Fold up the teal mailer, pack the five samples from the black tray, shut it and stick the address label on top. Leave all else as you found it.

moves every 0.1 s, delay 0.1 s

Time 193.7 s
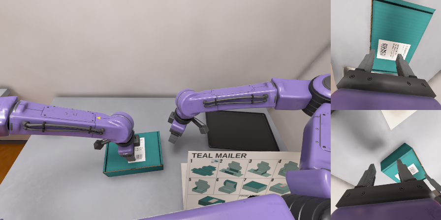C553 R511644324483598498461491408060e598564307 L464648308500600504488496599060e398551282 E491553

L450458509e462489454
L451460509e466493455
L465471506
L480484504
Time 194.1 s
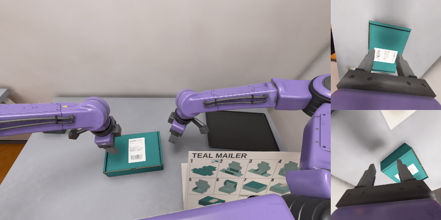C553 R511644324483598498461491408060e598564307 L449634311500600504489496599060e386547268 E491553

hold
hold
hold
hold
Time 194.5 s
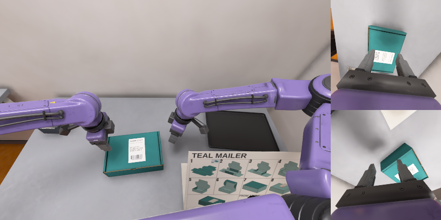C553 R511644324483598498461491408060e598564307 L446631311500600504489496599060e382547264 E491553

hold
hold
hold
hold
